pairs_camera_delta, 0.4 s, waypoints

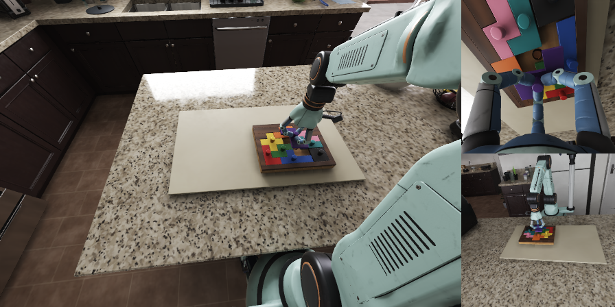R 235 -62 584, -1 54 84, -69 61 -40, 12, tips 0 -14 131, 12 7 132, -12 7 131. Base. Camera 555, 0 -54 -84

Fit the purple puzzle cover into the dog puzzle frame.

position x=+22 y=+10 z=+8 rotation rx=+0.0 ry=-2.6 rz=-5.0 grip=-12 thumb thumb_x=+0 thumb_y=+8 thumb_z=-6 index index_x=-11 index_y=-8 index_z=-9 middle middle_x=+12 middle_y=-7 middle_z=-9 | base forward=+0 left=+0 turn_left=+0.0
